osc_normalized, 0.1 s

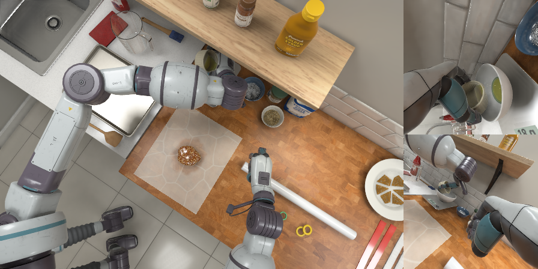R 848 280 1035, 9 40 -91, 37 84 40, 0, tips 30 54 100, 26 59 153, 8 55 93. L 769 675 1020, -53 47 -71, -59 -80 -9, 80, tips 22 -5 153, 30 -107 155, 6 -105 155. Camera 655 259 1988, 3 15 -99, 98 -20 0

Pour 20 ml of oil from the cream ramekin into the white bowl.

[0.001, -0.001, 0.000, 0.000, 0.000, 0.000, 1.00, 0.000, 0.000, 0.000, 0.000, 0.000, 0.000, 0.000, 0.000, 0.000, -0.004, -0.002, 0.006, -0.019, -0.025, -0.001, -0.10, 0.000, 0.000, 0.000, 0.000, 0.000, 0.000, 0.000, 0.000, 0.000]
